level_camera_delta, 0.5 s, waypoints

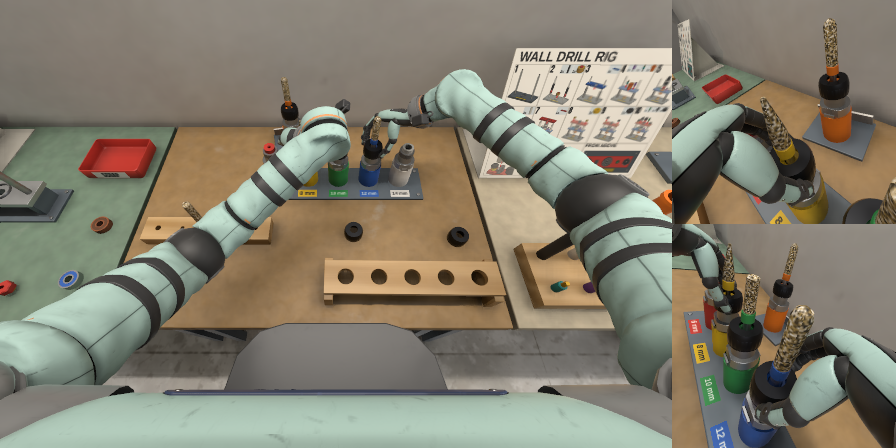R 90 470 469, -37 88 -29, -61 0 79, 40, tips 12 12 104, 20 65 105, 5 64 105. L -77 469 466, 16 88 44, 94 0 -34, 42, tips 12 -11 105, 20 -64 106, 5 -66 106. Base. Head 0 56. Camera 1395, 0 87 48, 100 0 0

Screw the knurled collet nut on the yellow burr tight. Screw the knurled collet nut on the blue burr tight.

R500501497499582499483t502515498i499491499m500491498 L500500501499587499480t501485498i499507498m500509498 B500500500
